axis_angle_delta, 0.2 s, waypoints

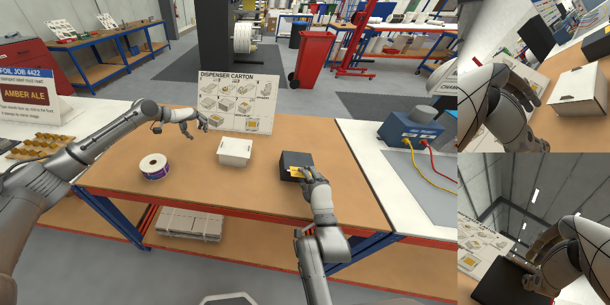R 497 -313 938, 95 -4 -31, 31 -1 95, 24, tips 15 30 134, 26 70 135, 7 70 136, -11 44 71. L 735 60 988, 14 -40 -91, -31 85 -42, 51, tips 11 -5 133, 25 -72 135, 6 -72 136, -10 -56 129. Base. Camera 136 -7 1427, 72 -7 -69, -9 -100 0

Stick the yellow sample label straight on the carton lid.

right position: 0.0 0.0 0.0; rotation: 0.09 0.87 0.48 0.1; gripper: 1.6; thumb: 0.1 0.4 0.0; index: 0.0 -0.4 0.0; middle: 0.0 -0.5 0.0; ring: 0.0 0.0 0.0
left position: 0.0 0.0 0.0; gripper: 5.1; thumb: 0.2 0.0 0.0; index: -0.1 0.0 0.0; middle: 0.0 0.0 0.0; ring: 0.0 0.0 0.0
base: 0.0 0.0 0.0
